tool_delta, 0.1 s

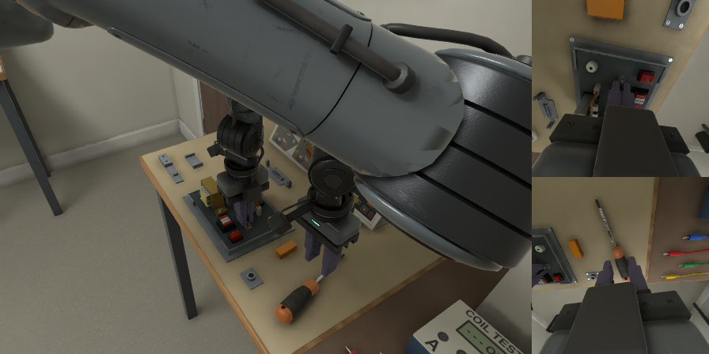R 96 534 429, -1 100 0, 62 0 -78, 30. L -45 593 594, 0 100 0, -84 0 -54, 5. Base. Camera 630, 0 63 78, 100 0 0

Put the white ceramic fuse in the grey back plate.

R500500500 L500500500500500500507 B500500500
